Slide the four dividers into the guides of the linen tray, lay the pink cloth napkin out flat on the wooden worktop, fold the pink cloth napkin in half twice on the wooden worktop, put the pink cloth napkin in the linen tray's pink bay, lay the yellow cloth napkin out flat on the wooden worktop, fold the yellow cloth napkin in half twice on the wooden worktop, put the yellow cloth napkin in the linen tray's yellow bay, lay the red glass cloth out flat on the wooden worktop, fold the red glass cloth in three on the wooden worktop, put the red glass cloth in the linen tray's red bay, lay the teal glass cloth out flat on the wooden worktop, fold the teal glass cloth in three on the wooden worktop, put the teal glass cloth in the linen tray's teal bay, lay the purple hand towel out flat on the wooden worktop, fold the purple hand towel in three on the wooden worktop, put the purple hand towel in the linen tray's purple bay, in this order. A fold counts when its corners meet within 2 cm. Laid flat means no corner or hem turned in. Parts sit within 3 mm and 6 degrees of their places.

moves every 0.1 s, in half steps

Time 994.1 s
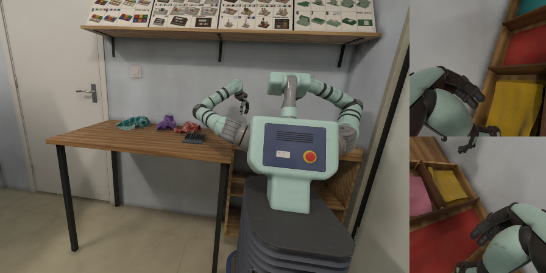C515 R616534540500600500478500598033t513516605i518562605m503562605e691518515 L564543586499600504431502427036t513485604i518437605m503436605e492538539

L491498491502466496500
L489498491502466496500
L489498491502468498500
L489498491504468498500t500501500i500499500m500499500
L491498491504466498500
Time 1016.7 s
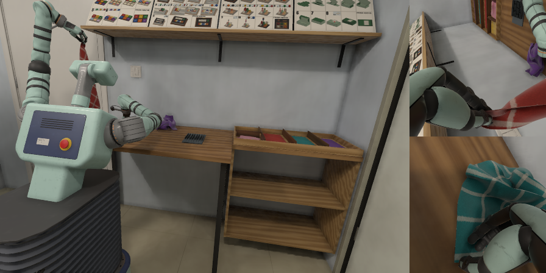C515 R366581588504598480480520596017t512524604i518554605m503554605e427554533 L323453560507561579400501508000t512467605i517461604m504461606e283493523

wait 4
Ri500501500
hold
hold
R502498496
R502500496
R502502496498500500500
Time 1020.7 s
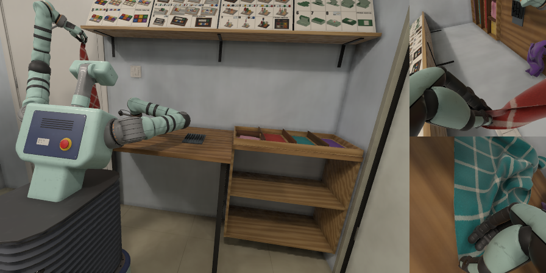C515 R397581548502598479491521597018t512524604i518555605m503555605e469548517 L323453561507561579400501508000t512467605i517461604m504461606e283493523

R541500489500504500500
R539500489500504500500
R539500489498506500500
R541500489
R541500489500504498500
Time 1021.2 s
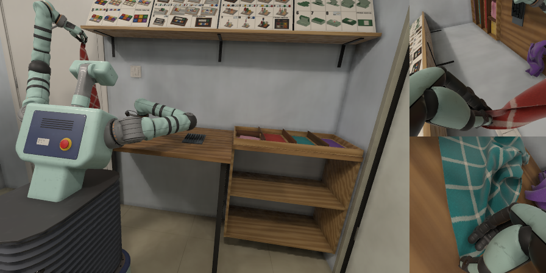C515 R408581546500598479495521598018t512524604i518554605m503554605e478547509 L323453561507561579400501508000t512467605i517461604m504461606e283493523

R541500489500504498500
R541500491498504500500
R541500491498504500500
R541500489500504498500i500502501
R539500489500504498500m500501501
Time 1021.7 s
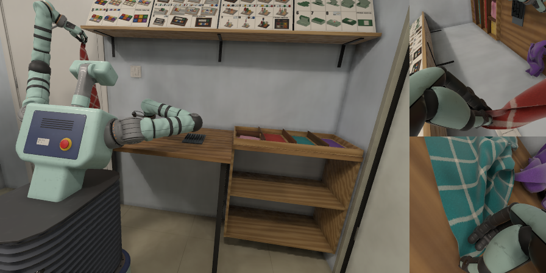C515 R419581544500598480499520598018t512524604i518554605m503554605e486546500 L323453561507561579400501508000t512467605i517461604m504461606e283493523

R539500491498504500500
R541500491498504500500
R541500491500504500500
R541500493500504498500
R541500493
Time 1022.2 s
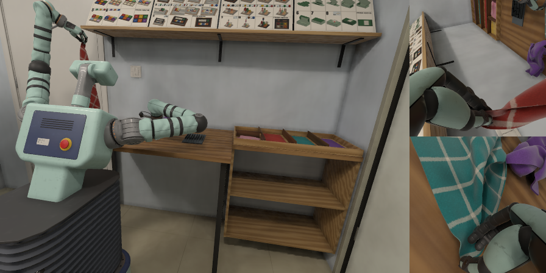C515 R429581542499598479502521598018t512524604i518554606m504555606e491545489 L323453560507561579400501508000t512467605i517461604m504461606e283493523

R541500493
R541500493500502500500
R541500493500504500500
R541500493
R541500493498504498500
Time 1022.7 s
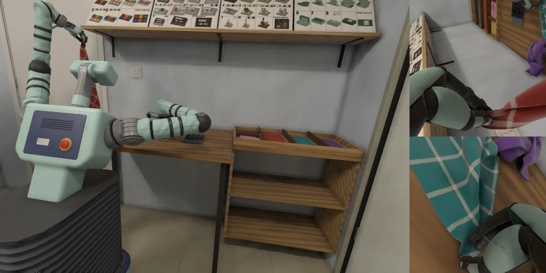C515 R439581541499598480503520598018t512524604i518554606m504555606e495541478 L323453560507561579400501508000t512467605i517461604m504461606e283493523

R541500493
R541500493500502500500m500501500
R541500493500502500500
R539500493500504500500i500502500
R537500493m499501500
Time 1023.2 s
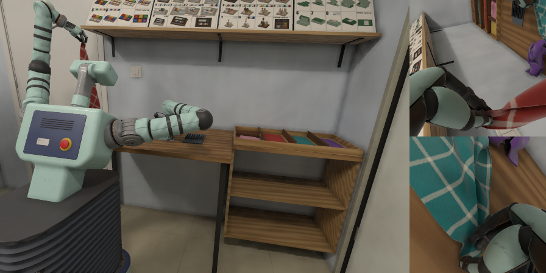C515 R451581539498598479506521598018t512524604i518554605m504555605e497536467 L323453560507561579400501508000t512467605i517461604m504461606e283493523

R533500492
R529500492500502498500
R520500496
hold
hold
Rm501500500
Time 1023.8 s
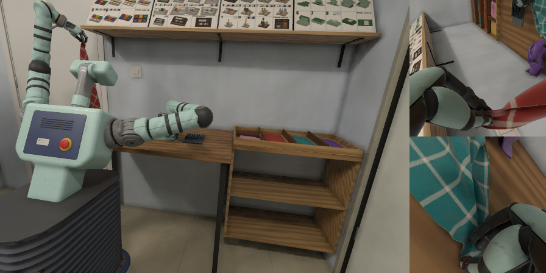C515 R456581539498598479507521598018t512524604i518554605m503555605e496532462 L323453560507561579400501508000t512467605i517461604m504461606e283493523

R503500492
R506500483
R507500475
R509500471i500502501m500500501
R510500467498500500500
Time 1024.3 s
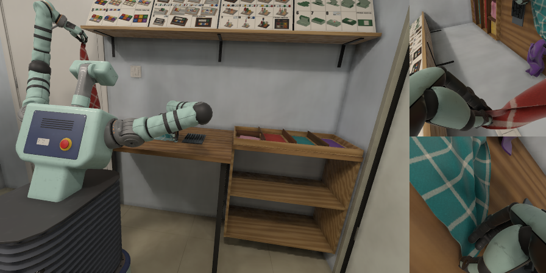C515 R457581535499598480507520598019t512524604i518555605m504555605e495526456 L323453560507561579400500508000t512467605i517461604m504461606e283493523

R512500466m500499500
R514502466
R514502466
R518500470498502500500
R523500473
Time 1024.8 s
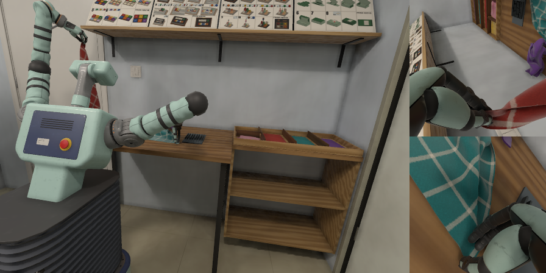C515 R461580527498598479508521598019t512524604i518556606m504555605e489516446 L323453560507561579400501508000t512467605i517461604m504461606e283493523

R525500475498504500500i501500500
R530500478
R530500480500504500500
R530500478500504500500
R530500478i499501500
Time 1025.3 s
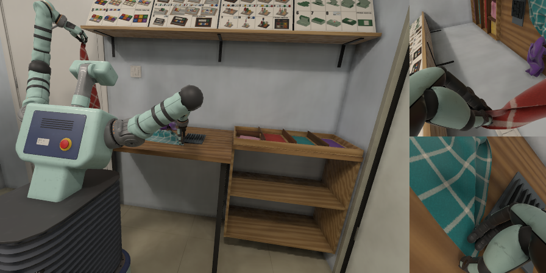C515 R468581521497598479510521597018t512524604i519555605m504554605e485511438 L323453561507561579400501508000t512467605i517461604m504461606e283493523

R530498480498504498500
R530500480i499501500
R528500483500504500500
R524498483500504500500
R520498485
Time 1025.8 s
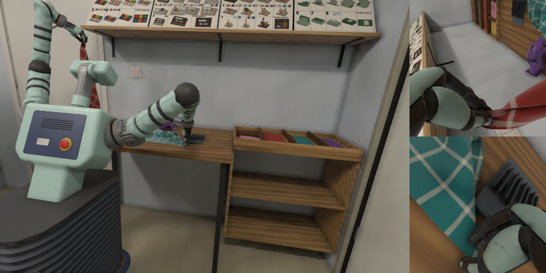C515 R475581517496598479513521597018t512524604i518554605m504554605e481509433 L323453561507561579400501508000t512467605i517461604m504461606e283493523

R513500490
Rm499501500
hold
hold
hold
R493476505502500500500t500499500i500503500m500502500
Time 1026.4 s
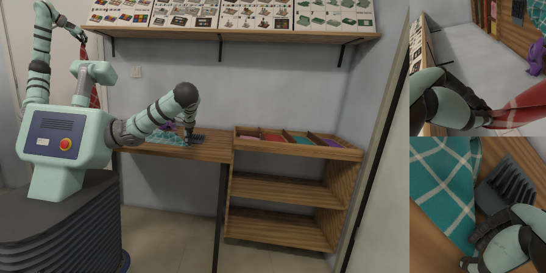C515 R477580516497598479514521597018t512524604i518555605m503555605e481508432 L323453561507561579400500508000t512467605i517461604m504461606e283493523

R485454512t500497500i500505500m500504500
R474442519504502502500t500496500m500504500
R463438527509502507500
R454440534510504517500t501496500i500502500m501503500
R448446538509506527500i500502500
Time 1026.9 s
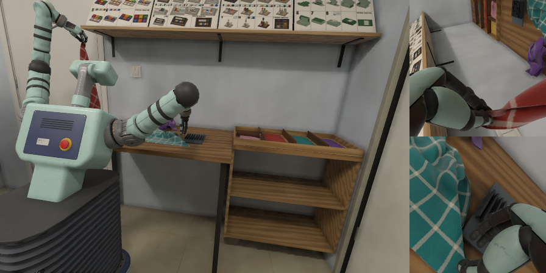C515 R468565524488598486515516598028t513519604i518560605m503560605e481508434 L323453560507561579400500508000t512467605i517461604m504461606e283493523

R442450539510506531500t500497500i500503500m500503500
R434452538510506531500t500497500
R430454537510506531500t500497500i500503500m500502500
R430456537510506531500t500497500m500502500e530530545
R434458538510506531500t500497500i500502500m500503500
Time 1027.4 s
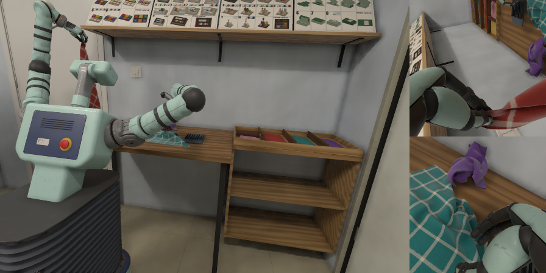C515 R449553536460591495517513598036t513515604i518564605m503563605e487513443 L323453560507561579400500508000t512467605i517461604m504461606e283493523

R434458538512506531500i500502500m500503500
R432460536512506531500t500498500
R430460537512506533500i500502500
R430460535514508533500e534600597
R430464535514508533500t500499500m500501500e515580593
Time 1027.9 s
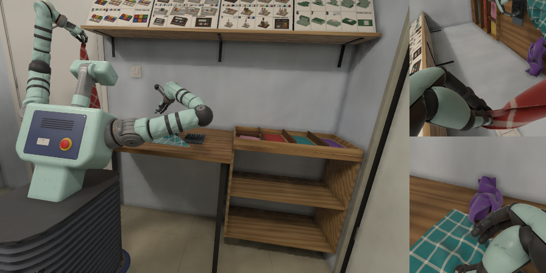C515 R431543545437578506520508598040t513513604i518566605m503566605e496531462 L323453561507561579400500508000t512467605i517461604m504461606e283493523

R425466533514506533500
R423468531512506531500t500499500i500501500m500501500
R425468531512508531500t500499500
R427466533514508533500t500499500i500501500m500501500
R425468529514508531500
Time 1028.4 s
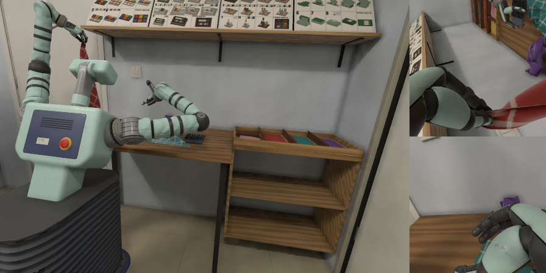C515 R409532557417552520525503597043t512512604i518567605m503567605e493542483 L323453561507561579400500508000t512467605i517461604m504461606e283493523

R420472524512506529500
R414474520511506525500
R410476519511506523500
R413480516509506523500
R419482516509506521500
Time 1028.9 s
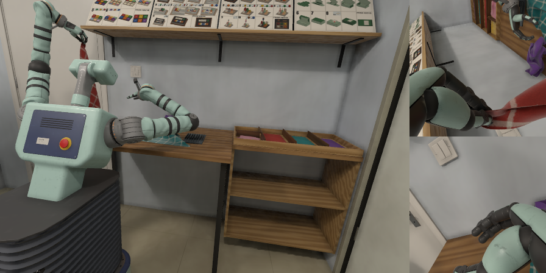C515 R385526563409530528530501596043t512511604i518567605m503568605e481547506 L323453561507561579400500508000t512467605i517461604m504461606e283493523

R431484512508504517500
R447486508506502513500
R472492503503502508500
R492496499
hold
